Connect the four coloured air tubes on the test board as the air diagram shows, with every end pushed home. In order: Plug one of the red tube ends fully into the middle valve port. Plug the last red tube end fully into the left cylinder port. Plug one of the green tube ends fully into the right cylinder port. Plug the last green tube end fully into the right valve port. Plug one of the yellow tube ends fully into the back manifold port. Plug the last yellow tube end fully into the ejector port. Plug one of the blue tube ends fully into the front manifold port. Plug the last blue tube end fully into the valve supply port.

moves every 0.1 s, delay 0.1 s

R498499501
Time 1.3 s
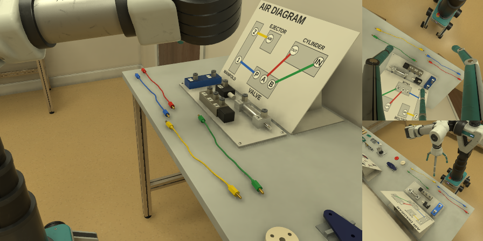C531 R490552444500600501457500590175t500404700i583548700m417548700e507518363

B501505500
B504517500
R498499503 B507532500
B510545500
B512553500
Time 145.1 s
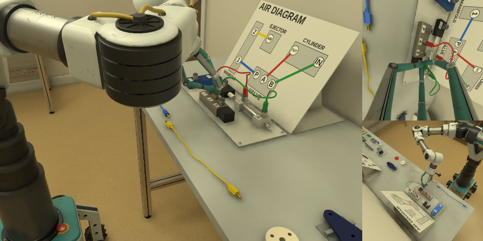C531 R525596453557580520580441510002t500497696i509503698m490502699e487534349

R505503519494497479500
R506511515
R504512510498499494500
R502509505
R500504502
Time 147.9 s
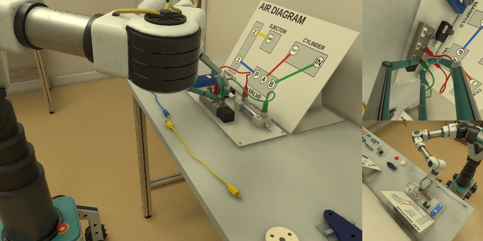C531 R530602459554584510581446523029t500480699i519511699m481511700e494535363

R506493503496500520500i499500500
R504495502497500515500
hold
hold
hold
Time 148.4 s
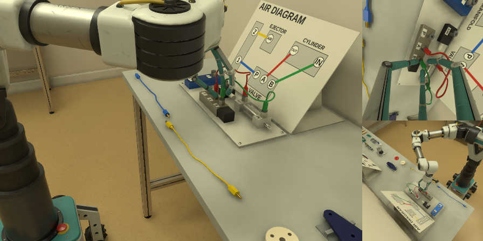C531 R531601460534594507590465525028t500480699i518511699m482510700e495533366

hold
R500499501t500502500i498498500m503499500
Rt500505500i496497500m504497500
R500499501m504497500
Rt500505500i496498500m504497500
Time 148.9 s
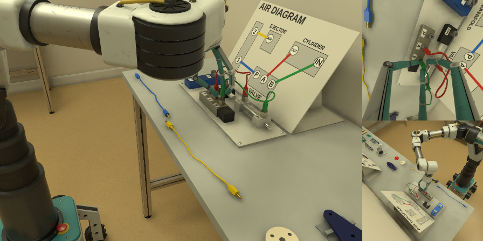C531 R531601460534594507590466525021t500483699i515509699m485508700e495533366

Rt500505500i496498500m505498500
R499499501t500505500i496498500m505498500
Rt500505500i496498500m505498500
Rt500499500i496497500m500500499
Rt500507497i491495496m510494495
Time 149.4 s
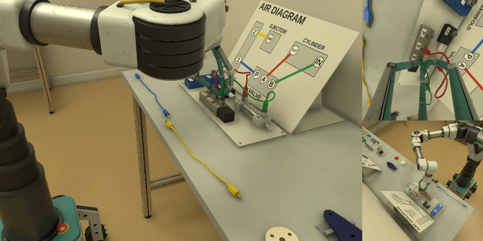C531 R531601460534594507590466525011t500489700i511506700m489506700e495533366

Rt500521491i476486488m526485487
R499502500t500526489i471483484m532482484
R499505501t500524490
R499508501
R499512501t500525489i467480481m535479481
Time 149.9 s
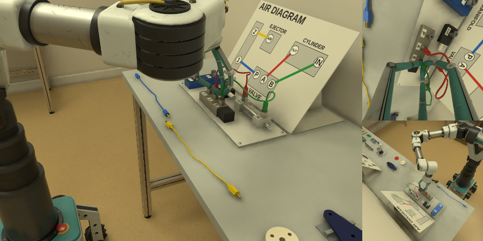C531 R531602460534594507590466525007t500491698i509506699m491506699e495533366

R500514501t500528487i463478478m539476477
R501516501500500500500t500531486i460475475m542474474
R501514502m543474474
Rt500531486i461476476m542475475
hold
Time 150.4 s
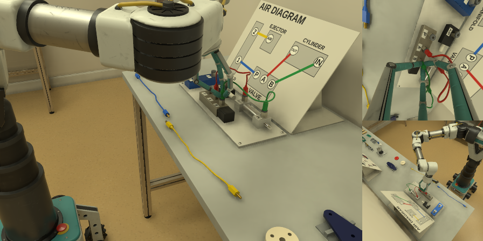C531 R531604460534594507590465525006t500493697i508506698m491507699e495535366

hold
R501504502
R500498502
R500497502
hold
hold
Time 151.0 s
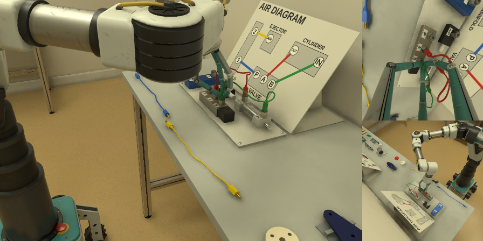C531 R531603460534594507591466525006t500492697i508506699m491506699e495534367

R499498502
hold
hold
Rt500516494i479487490m523487490
Rt500501500i500500501m500500501
Rt500499500i501500500m499500500
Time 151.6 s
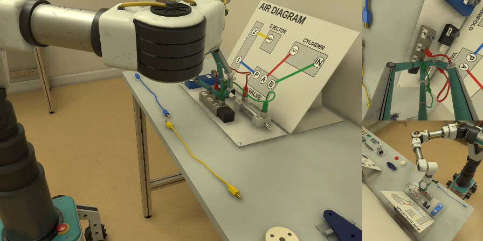C531 R531603460534594507591466525010t500490698i509507700m488507700e496534367

Rt500499500i501501500m499501500
Rt500499499i501501499m500501499
Rt500499499i502501499m499501499
Rt500492500i507504500m494504499
Rt500489502i507503501m494504500
Rt500492502i506502501m496502501
Rt500498501
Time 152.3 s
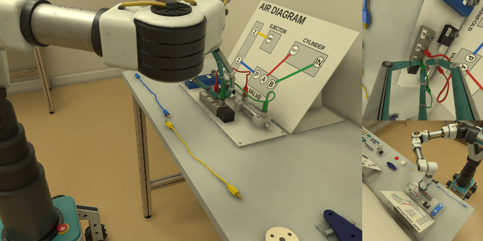C531 R531603461534594507590466525025t500481698i515510699m483510699e496534367

R497492499
R493480497
R487466493501501500500
R478457487502502501500
R472460482506507505500
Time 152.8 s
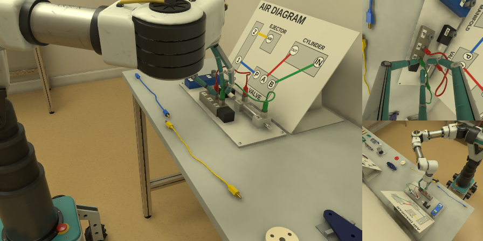C531 R529598460534594507590465525029t500479699i518510699m482511700e495532366

R471474478512515512500
R472490477516523518500
R474502477519527522500
R476508478519529523500
R477511479518529525500
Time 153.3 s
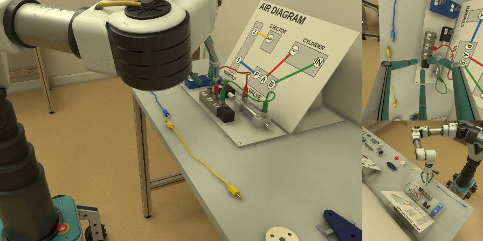C531 R518590452521596517598479500029t500479699i518510699m482511700e489532352

R479513479516529526500
R480514479515528527500
R481515479513528528500
R481516480512528529500
R482518481510527531500e472504471
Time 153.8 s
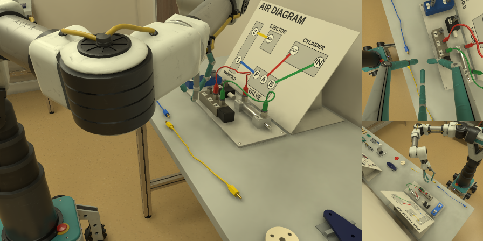C531 R507596443494593537587523457029t500479699i518510699m482511700e475538333

R482520482509526532500
R481523484508525531500
R480527487506523530500
R483529492504518524500
R487528499502511516500
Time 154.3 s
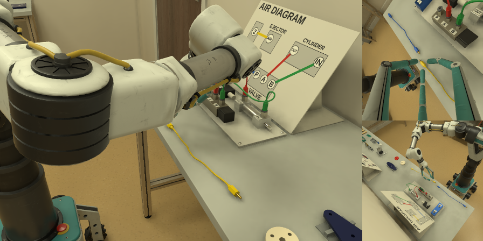C531 R498605438472580553550559436029t500479699i518510699m482511700e466540325

R492522503
R495513504
hold
hold
hold
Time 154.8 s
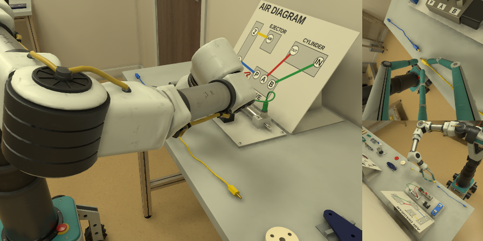C531 R495612438468576556539564434029t500479699i518510699m482511700e466542325

hold
R496504505
R494509509
R494512511
R495513509
R496512506
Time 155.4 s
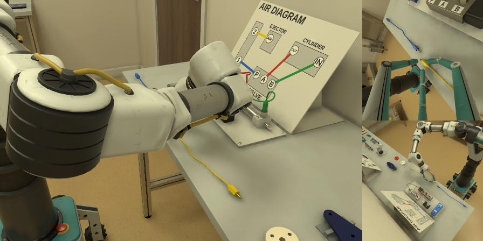C531 R494615441468576556539564434029t500479699i518510699m482511700e468543327

R497510503
R498506502
hold
Rm500501500
hold
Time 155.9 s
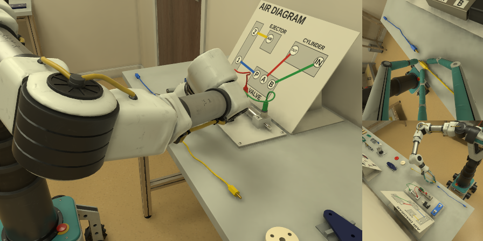C531 R493618442468577556539564434028t500479699i518509699m482509699e468544327

Rm500502500
hold
Rt500504500i496499500m504499500
hold
Rt500504500i496499500m504499500
Rt500504500i497499500m504499500
Ri497499501
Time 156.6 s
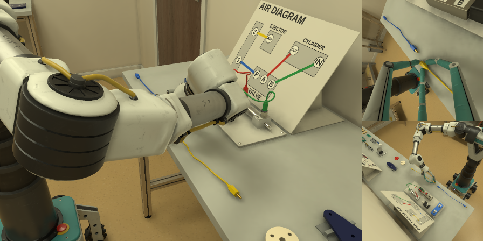C531 R493618442468577556539564434018t500484699i513507699m486507699e468545327

Rt500504500i497498500m504498500
Rt500504500i501501500m499501500
Rt500504501m499501500
Rt500504501
Rt500505500
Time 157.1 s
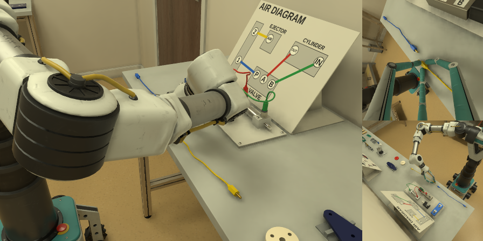C531 R493618442468577556539564434014t500490700i514507699m486507699e468545327

Rt500503498i495498498m505498498
Rt500506497i490495497m509495497
R499499500i491495497
R498496500t500505498i493497498
R498493501
R499489501t500503499m506499498
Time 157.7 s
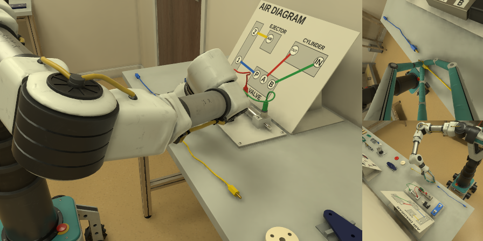C531 R493617441468577556539564434003t500496697i510504698m490504698e468544327

R499485501i493498498m507499498
R499481502t500502499i492497497m508498497
R498483502t500503499i490497497m510496497
R498488502t500504499i489496496m511496496
Rt500505498i487495495m513495495
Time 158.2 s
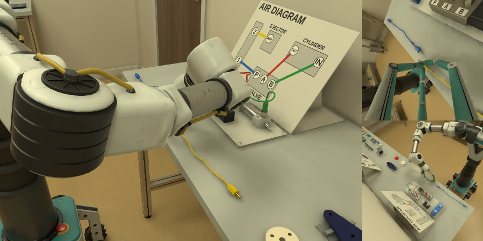C531 R493612442468577556539564434003t500497697i510504698m491504698e468543326

Rt500507498i486494495m514494495
R499498501t500507497i486493494m514493494
hold
hold
hold
R497491512496500497500
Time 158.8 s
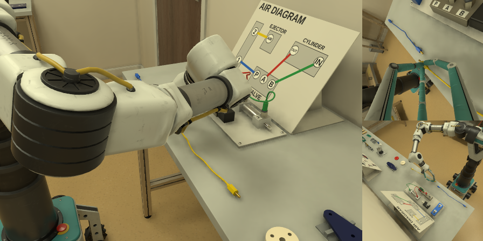C531 R493611442468577556539564434002t500498696i510504698m491504698e468543327

R495484526492499494500
R492481547486499489500e537498538
R490484563481498486500e553496561
R490486575478499483500e562492583
R490487580477499481500e563484604
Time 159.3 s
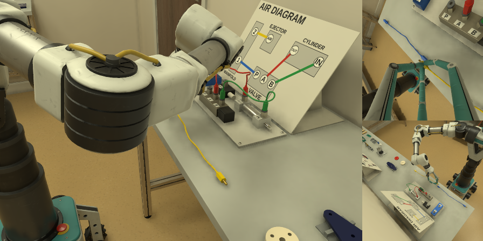C531 R491607456476587543546549426002t500498696i510504698m491504698e478543337

R489488582476499481500
R488489581475498481500
R486490581475498481500
R485491581475498481500
R485491581476498481500
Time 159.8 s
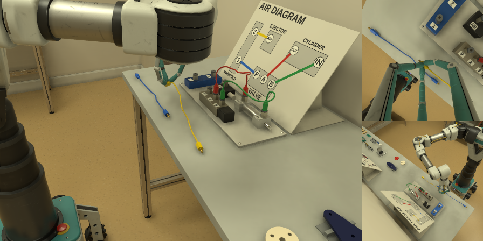C531 R489604486499600510556509418002t500499696i510504698m490504698e500535386

R486492582476498482500
R485493581475498482500
R485494579475498482500
R492493569476498483500
R501492559478498484500
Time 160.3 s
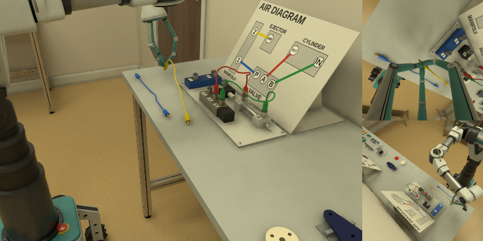C531 R486601519525592471554462425002t500499696i510504698m490504698e484523453

R512490544481498486500
R523489525485498489500
R532489508489498492500
R539489498492498493500e485515513
R546489488492499494500e495516503
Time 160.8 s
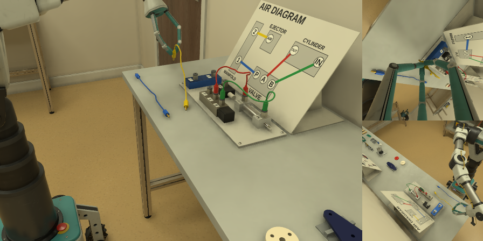C531 R495596529537580454549440436002t500499696i510504698m490504698e465523473

R553490479491499494500
R560490473490499494500
R564491471491499493500
R556498474492499494500
R544507478
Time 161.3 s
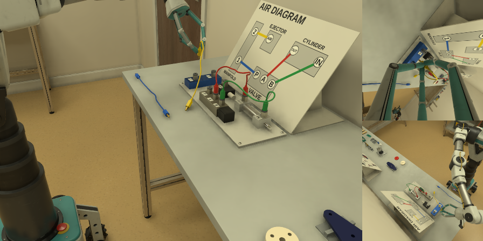C531 R518592520544571445544429445002t500499696i510504698m490504698e464527474

R526515485496499497500
R513519492
R504516496499500499500
hold
R499504499
